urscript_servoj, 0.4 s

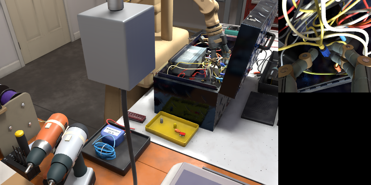R joints -97 41 90 -14 34 -65, 15 425 145, 1 33 -94, -93 35 11, 19, tips 0 -17 122, 10 17 123, -10 16 123. Torso joints 445. Camera 991 669 647, -70 -46 -54, -52 85 -5
servoj([-1.7010, 0.7172, 1.5792, -0.2529, 0.5944, -1.1341])
rq_move(210)
set_thumb([0.000, -0.017, 0.122])
set_index([0.010, 0.017, 0.123])
set_middle([-0.010, 0.016, 0.123])
set_torso([0.445])

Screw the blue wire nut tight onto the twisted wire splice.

servoj([-1.4478, 0.7669, 1.5879, 0.6021, 0.7233, -2.0514])
rq_move(209)
set_index([0.010, 0.016, 0.123])
